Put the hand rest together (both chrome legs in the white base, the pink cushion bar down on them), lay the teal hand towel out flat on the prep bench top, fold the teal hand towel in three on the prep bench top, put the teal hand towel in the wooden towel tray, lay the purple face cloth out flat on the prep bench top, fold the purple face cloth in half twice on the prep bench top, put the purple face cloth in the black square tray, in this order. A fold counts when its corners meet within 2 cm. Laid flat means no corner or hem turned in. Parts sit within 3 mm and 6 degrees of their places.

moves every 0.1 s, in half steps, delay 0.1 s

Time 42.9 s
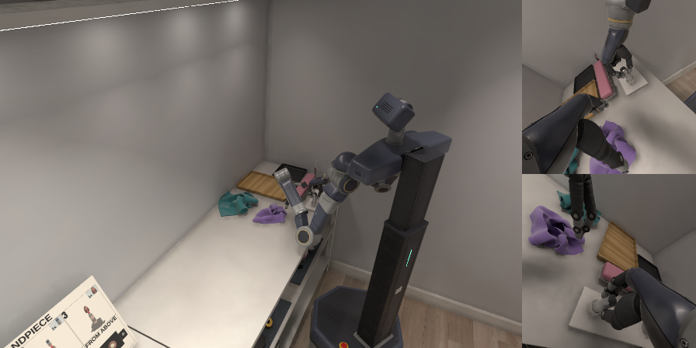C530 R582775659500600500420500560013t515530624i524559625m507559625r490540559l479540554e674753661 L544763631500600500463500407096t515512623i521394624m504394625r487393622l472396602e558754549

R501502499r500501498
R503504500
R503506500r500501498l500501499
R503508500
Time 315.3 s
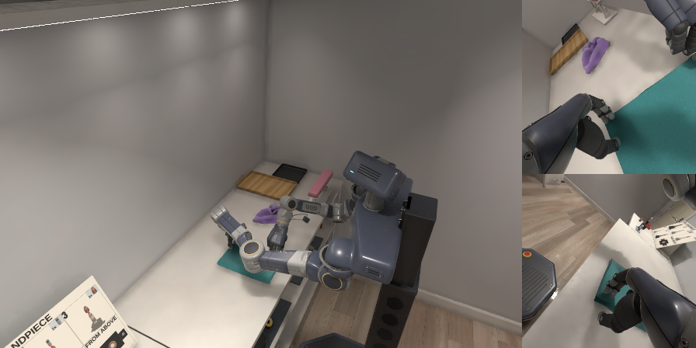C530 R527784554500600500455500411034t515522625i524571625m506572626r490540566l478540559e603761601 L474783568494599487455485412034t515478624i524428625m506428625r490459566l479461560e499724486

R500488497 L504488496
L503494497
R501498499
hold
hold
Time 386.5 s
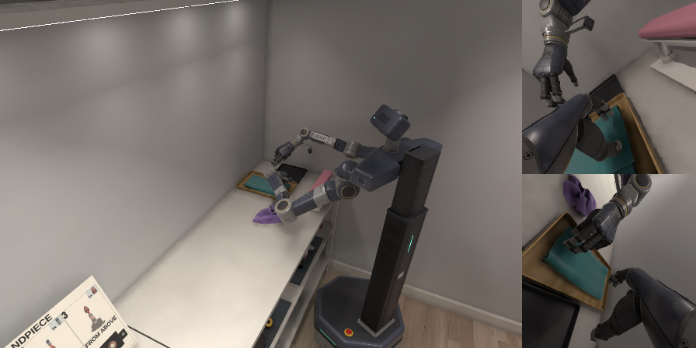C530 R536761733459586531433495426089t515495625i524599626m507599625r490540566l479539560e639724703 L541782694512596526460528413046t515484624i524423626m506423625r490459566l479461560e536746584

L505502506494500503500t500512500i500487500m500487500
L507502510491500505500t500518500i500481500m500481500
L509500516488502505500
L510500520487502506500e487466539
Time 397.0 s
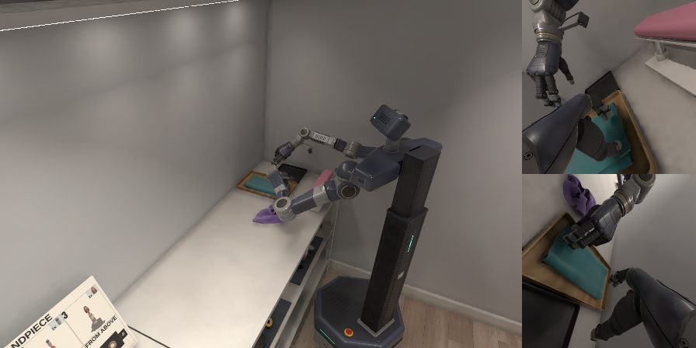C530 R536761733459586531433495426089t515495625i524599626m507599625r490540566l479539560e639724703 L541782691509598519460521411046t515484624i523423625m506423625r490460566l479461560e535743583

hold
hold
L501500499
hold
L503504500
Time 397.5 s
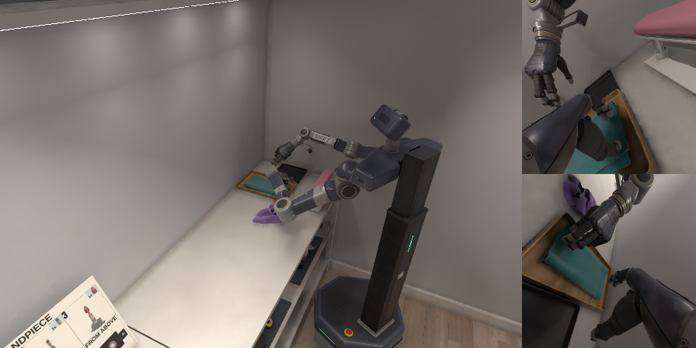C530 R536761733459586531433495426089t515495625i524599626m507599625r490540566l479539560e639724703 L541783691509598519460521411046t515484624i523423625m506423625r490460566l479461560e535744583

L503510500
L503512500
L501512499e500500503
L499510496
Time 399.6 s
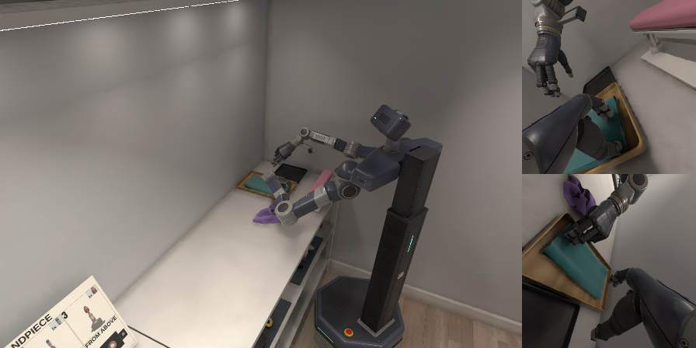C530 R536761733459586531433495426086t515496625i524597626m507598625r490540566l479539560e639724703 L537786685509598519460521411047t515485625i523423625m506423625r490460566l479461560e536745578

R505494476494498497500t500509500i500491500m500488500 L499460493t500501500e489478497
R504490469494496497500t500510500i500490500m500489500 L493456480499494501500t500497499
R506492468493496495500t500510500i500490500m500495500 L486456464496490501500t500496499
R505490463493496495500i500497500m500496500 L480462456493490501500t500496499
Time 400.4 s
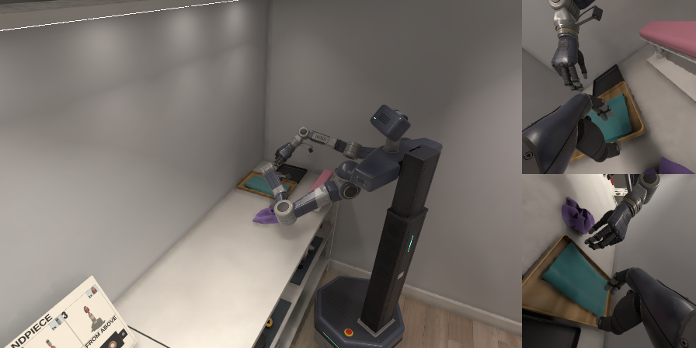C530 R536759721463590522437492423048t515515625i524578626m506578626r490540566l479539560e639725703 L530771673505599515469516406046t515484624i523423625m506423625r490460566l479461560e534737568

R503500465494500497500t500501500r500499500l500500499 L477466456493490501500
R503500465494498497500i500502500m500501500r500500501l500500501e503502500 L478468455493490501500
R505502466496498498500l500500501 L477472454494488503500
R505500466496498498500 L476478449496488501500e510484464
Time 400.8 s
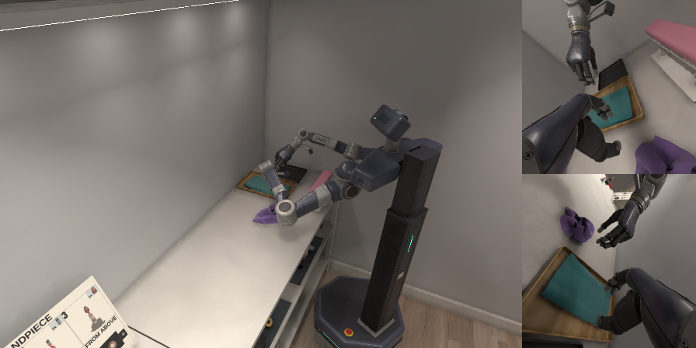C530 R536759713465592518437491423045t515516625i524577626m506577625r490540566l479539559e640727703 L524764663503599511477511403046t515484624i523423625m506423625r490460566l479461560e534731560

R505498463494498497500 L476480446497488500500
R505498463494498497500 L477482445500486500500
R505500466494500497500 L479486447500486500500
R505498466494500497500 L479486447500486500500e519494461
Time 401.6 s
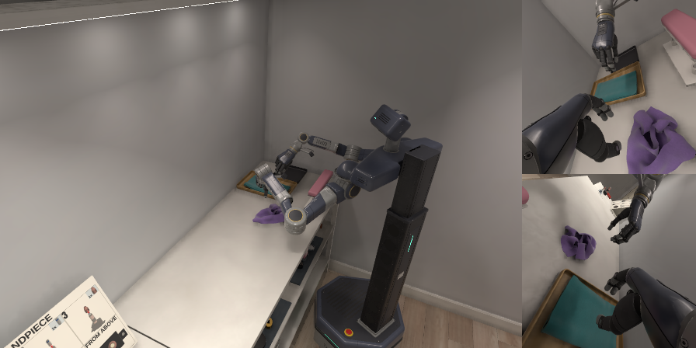C530 R537760697469595510438488422046t515516625i524577625m506577625r490540567l479539560e640730702 L512757639500600510498510400046t515484624i523423625m506423625r490460566l479461560e542729542

R501500475496500498500 L484486461499490501500e512488478
R502500482 L489490475500494500500
R503500489 L494494484500496500500
R503498494 L499496493
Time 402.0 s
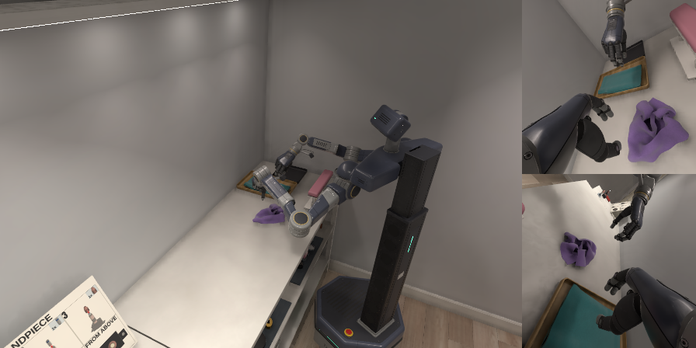C530 R536760692470595508438487423046t515516625i524577625m506577625r490540567l479539560e640731701 L508754631499600510505510401046t515484624i523423625m506423625r490460566l479461560e546727537

R503498497
hold
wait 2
R504498502 L508500503t500497500i500503500m500504500
R506496503499498499500 L512504508497502500500i500502500m500501500r500500499l500500499
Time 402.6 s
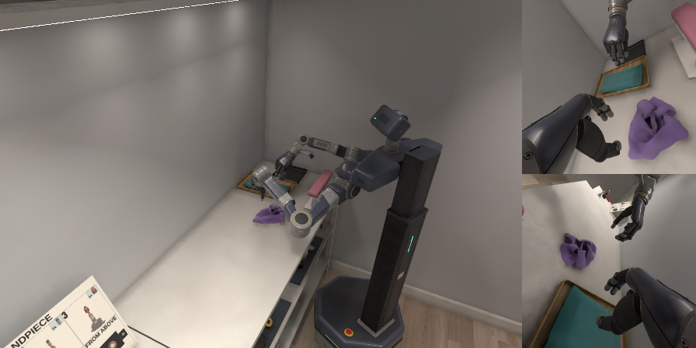C530 R536760691470595507438487423046t515516625i524577625m506577625r490540567l479539560e640731701 L507754630499600509506509401046t515484624i523423625m506423625r490460566l479461560e546727536

R510494508 L520510517497506500500i500502500m500502500l501500500
R509492510 L529516523497510500500t500497500i500502500m500501500
R512490513501498501500 L537520526496512501500t501494499i500504499m500504499r500500498l500500498
R516488515 L541522528496514501500t500499500i500501500m500501500r500500501l499500500e488502516
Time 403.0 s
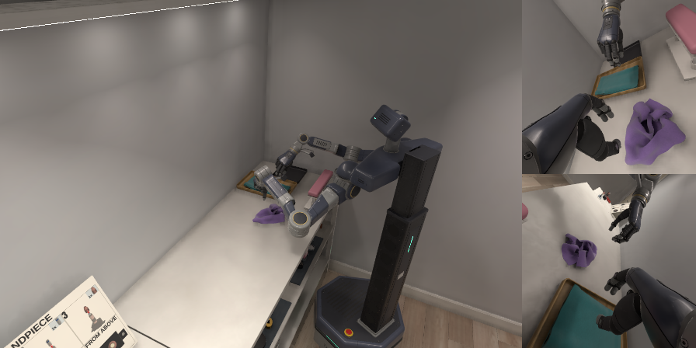C530 R537759693471595507439487422046t515516625i524577625m506577625r490540567l479539560e640730701 L511756633500600508502508400040t515481624i523426625m506425625r490460566l479461560e545728538

R516488515500498500500 L542522529496514501500i500499500r500500501
R513488515500498500500 L541522530496514501500l500500501
R513488515 L541524530496514501500
R515488516501498499500 L542522532494514500500e484502528
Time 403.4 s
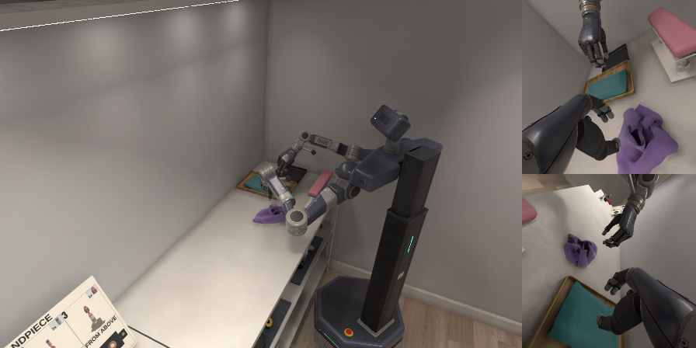C530 R540757696470595507440487421046t515516625i524577625m506577625r490540567l479539560e641730703 L520762639500600504491504400038t515479624i523427625m506426625r490460566l478461559e542729542

R513486515 L542520532494514500500
R513488515500498500500 L542522532496514501500
R512490516500498500500 L538526530497512500500e484506528
R511488515500498500500 L535530527497510500500
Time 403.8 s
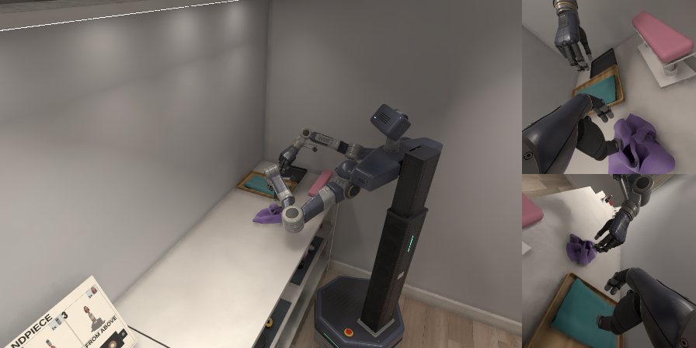C530 R542755700471595507441488420046t515516625i524577625m506577625r490540567l479539560e643728704 L529767646500600500480500402038t515480624i523426625m506426625r490460566l478461559e539730548

R512488513500496500500 L531536523
R512488513 L526542520
R514490512 L519540515
R511492509501498499500 L514532512
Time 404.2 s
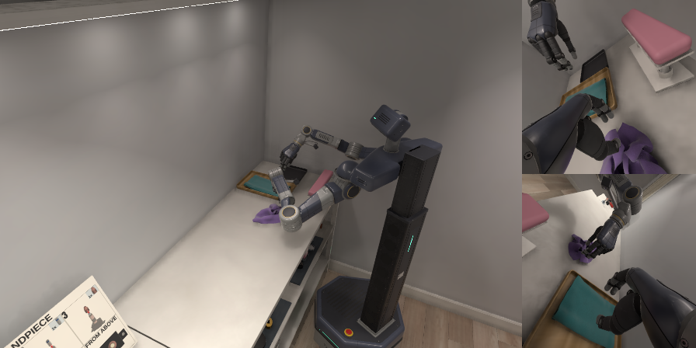C530 R544752703471595506443488419046t515516625i524577625m506577625r490540567l479539560e643727705 L535776652500600498476498403038t515480624i523426625m506426625r490460566l478461559e538733552

R507494507 L512522511
R506496503 L511512506
R506498500 L507504502
hold
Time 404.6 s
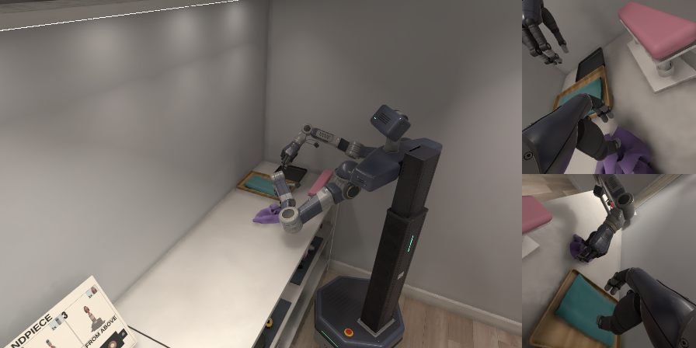C530 R546751705471596506444488418046t515516625i524577625m506577625r490540567l479539560e643726705 L537781654500600498476498403038t515480624i523426625m506426625r490460566l478461559e538736554

L503498500
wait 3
R503498500
hold
R501500499
hold
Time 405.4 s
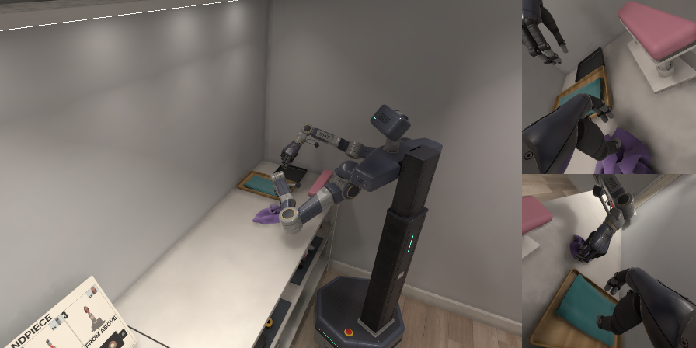C530 R546751705471596506443488418046t515516625i524577625m506577625r490540567l479539560e643726705 L538781654500600498476498403038t515480624i523426625m506426625r490460566l478461559e538737554

hold
hold
L501502499e499496501
L501506499
L501510499
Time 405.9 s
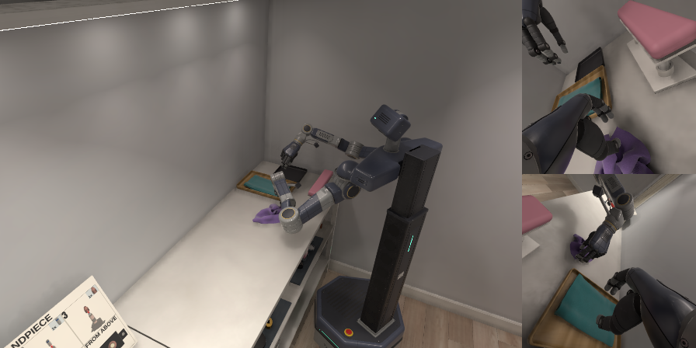C530 R545752705471596506443488418046t515516625i524577625m506577625r490540567l479539560e643726705 L537782654500600498476498403038t515480624i523426625m506426625r490460566l478461559e538736554

L501514499
L500518500
L501520501
L501522501
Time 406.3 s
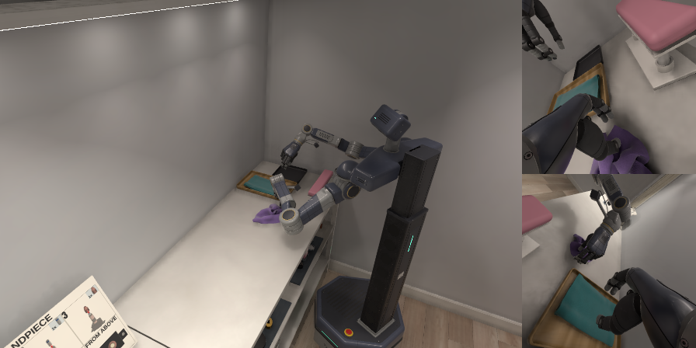C530 R545752705471596506443488418046t515516625i524577625m506577625r490540567l479539560e643726705 L537786654500600498476498403038t515480624i523426625m506426625r490460566l478461559e539738554

L501524501
L501522501
L503516500
L501510499
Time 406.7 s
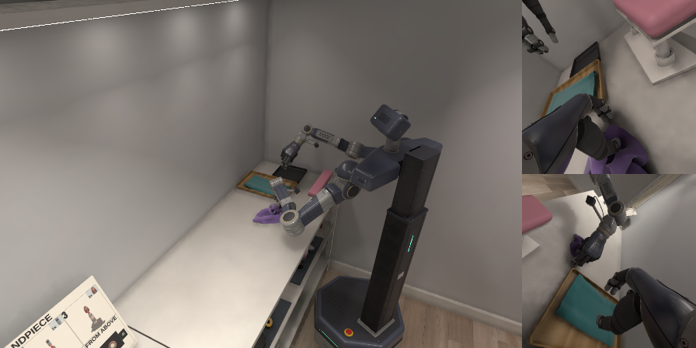C530 R545752705471596506443488418046t515516625i524577625m506577625r490540567l479539560e643726705 L537791655500600498476498403038t515480624i523426625m506426625r490460566l478461559e540741555

L503508497
R503498500
Li501499501m500499501
hold
Lt500501501
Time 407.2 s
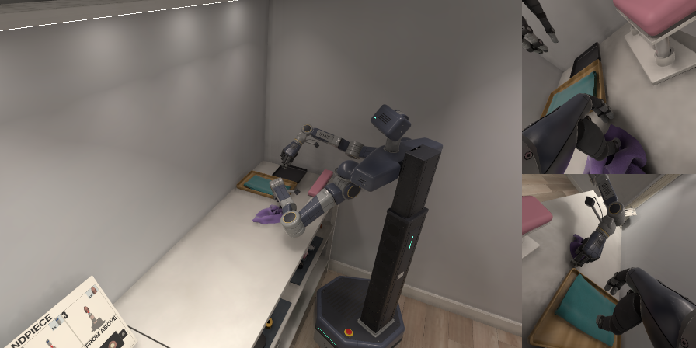C530 R546751705471596506444488418046t515516625i524577625m506577625r490540567l479539560e643725705 L537791655500600500476500403038t515480624i523427625m506427625r490460566l478461559e541742554

Lt500497500i500503500m500503500
Lt500495500i500505500m500505500
hold
L502508496t500495500i500505500m500505500
Lt500496500i500505500m500505500
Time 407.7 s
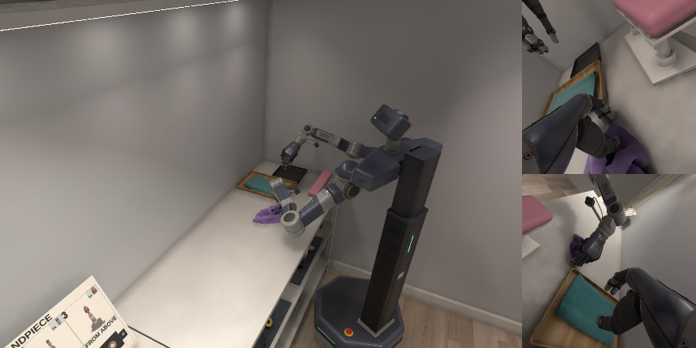C530 R546752705471596506443488418046t515516625i524577625m506577625r490540567l479539560e643725705 L537791655500600500476500403031t515476624i523429625m506431625r490460566l478461559e541742554

Lt500496500i500505500m500505500
Lt500496500i500506500m500505500
Lt500496500i500507499m500505500
Lt500496500i500508499m500505500
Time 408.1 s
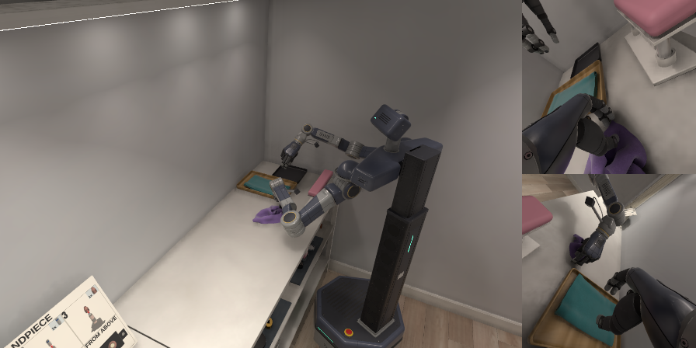C530 R546751705471596506443488418046t515516625i524577625m506577625r490540567l479539560e643725705 L537791655500600500476500403023t515471624i524430626m506438625r490460566l478461559e541742554

Lt500496500m500505500
Lt500496500i500506500m500505500
Lt500496500i500505500m500505500
Lt500496500i500505500m500505500
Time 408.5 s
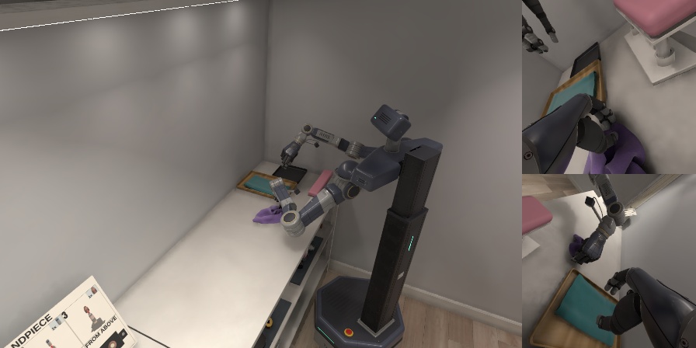C530 R546751705471596506444488418046t515516625i524577625m506577625r490540567l479539560e643725705 L537791655500600499476499403012t515467624i524436626m506444625r490460566l478461559e541741554

Lt500495500i500506500m500505500
Lt500496500i500506500m500505500
Lt500495500i500507499m500505500
Lt500495500i500508499m500505500
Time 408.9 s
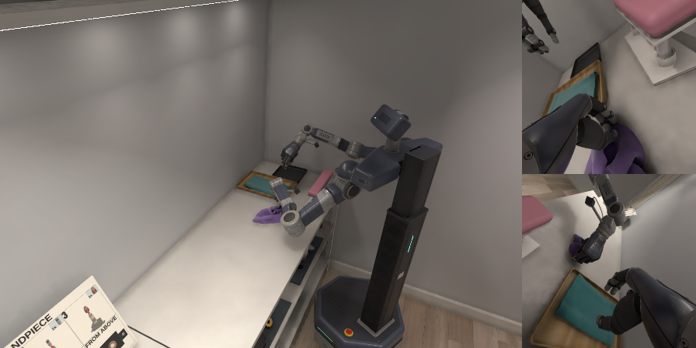C530 R546751705471596506443488418046t515516625i524577625m506577625r490540567l479539560e643725705 L537791655500600500476500403003t515463625i524439626m506449626r490460566l478461559e541742555

Lt500494499i499508499
Lt500498499i499506500m500502499
Li500506500
Li500506499
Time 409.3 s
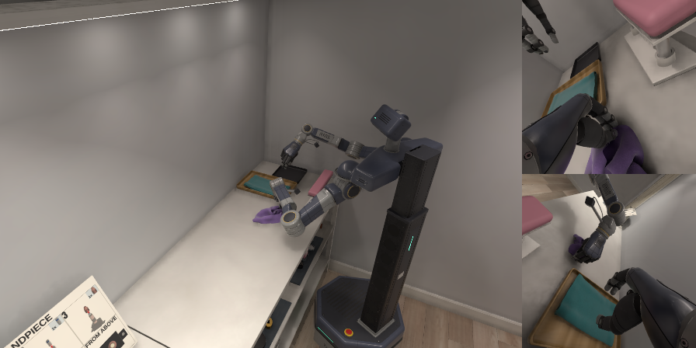C530 R546751705471596506443488418046t515516625i524577625m506577625r490540567l479539560e643725705 L537791655499600500476499403000t515462625i524448626m507450626r490460566l478461559e540741555

Lt500494499i499502499m499504499
Lt501489497i498502498m499506497r500500498l501500498
Lt501486496i498504498m499507497r500500497
Ll501499497
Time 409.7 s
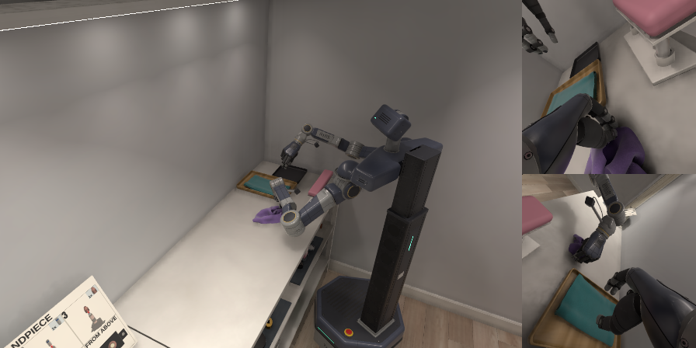C530 R546751705471596506444488418046t515516625i524577625m506577625r490540567l479539560e643725705 L537791655499600499476499403000t515462625i523449625m506450626r490460565l479461558e540741555

L502506496r500500497
L500502497r500500497l501500498e497494500
L499494496r500500497l500500498
L497482494500500500500r500500497l500500498
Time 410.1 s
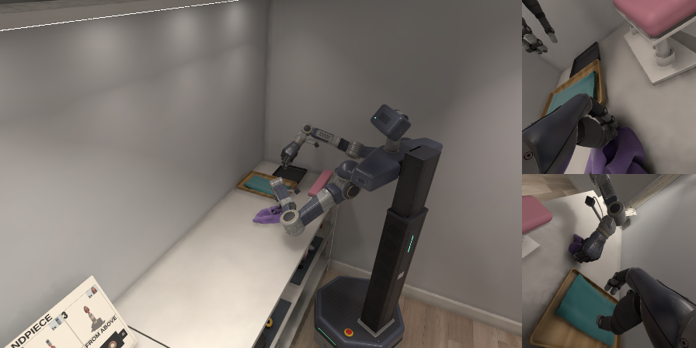C530 R546751705471596506443488418046t515516625i524577625m506577625r490540567l479539560e643725705 L537791655499600498476498403000t515462625i524450625m506450626r490460562l479460556e540741555

L499470493l500500498
L500466494r500499497l500499498
L500466494l500499498
L500468494l500499498
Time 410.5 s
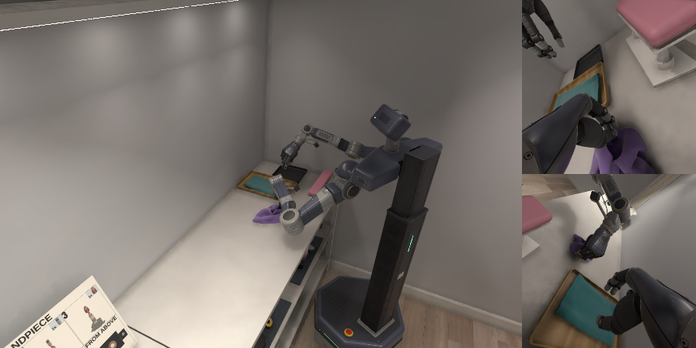C530 R546751705471596506443489418046t515516625i524577625m506577625r490540567l479539560e643725705 L536785654500600499476499403000t515461625i524450625m506450626r490459558l479460553e539738554

L498470491r499499498
L498472489l500499499e495482494
L498470489
L495470488r500498499
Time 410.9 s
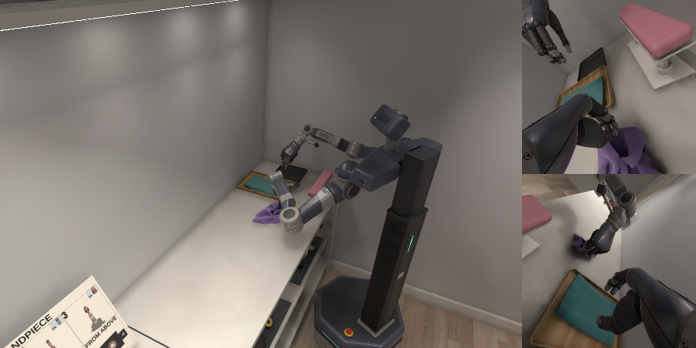C530 R545752705471596506443488418046t515516625i524577625m506577625r490540567l479539560e643726705 L535778652499600499476499403000t515461625i524450625m506450626r490458556l478458551e539735552

L496470490
L498470489
L499470490
L499470490
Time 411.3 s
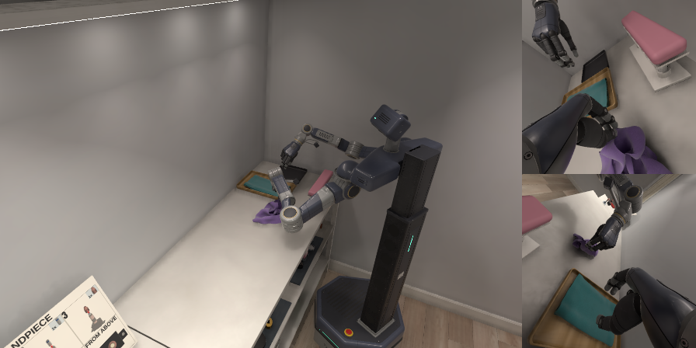C530 R545751705471596506443488418046t515516625i524577625m506577625r490540567l479539560e643726705 L534772649500600499476499403000t515461625i524450625m506450626r490457556l478458551e538732550

L498468489
L498470489e496480496
L498472491
L499474493
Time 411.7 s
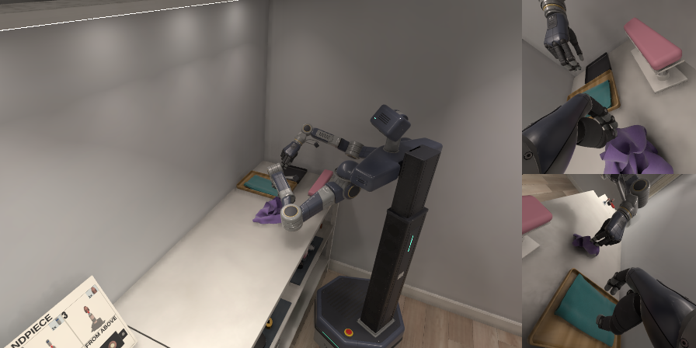C530 R545752705471596506443488418046t515516625i524577625m506577625r490540567l479539560e643726705 L533765647499600499476499403000t515461625i524450625m506450626r490457556l478458551e538729549

L502480493
L500488494
L500494497
hold
